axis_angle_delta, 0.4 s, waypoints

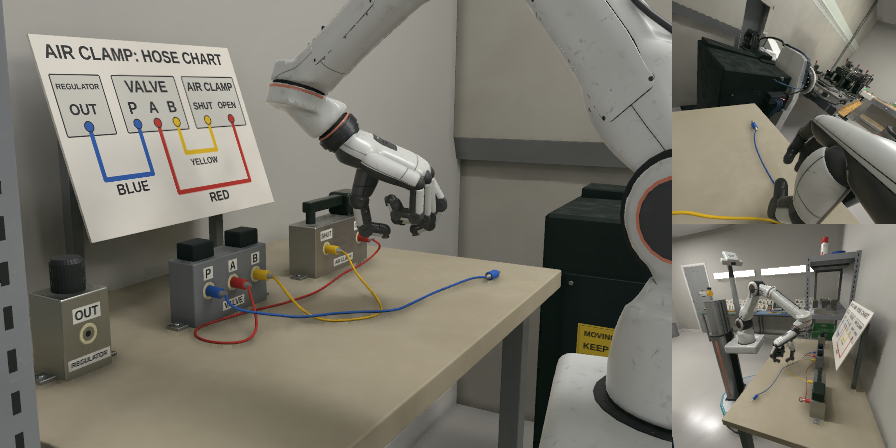R 452 -404 101, -3 -20 -98, -94 -33 9, 15, tips 25 41 155, 25 92 157, 9 61 105, -14 57 94, -30 55 85. Base. Camera 146 676 338, 35 -92 -19, -93 -36 0

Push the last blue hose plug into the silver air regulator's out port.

position: -5.7 -7.2 -1.2; rotation: 0.03 -0.13 -0.99 16.0; gripper: 1.3; thumb: 0.0 0.1 -0.1; index: 0.0 -0.1 -0.1; middle: 0.0 0.0 0.0; ring: 0.0 0.0 0.0; little: 0.0 0.0 0.0
base: 0.0 0.0 0.0
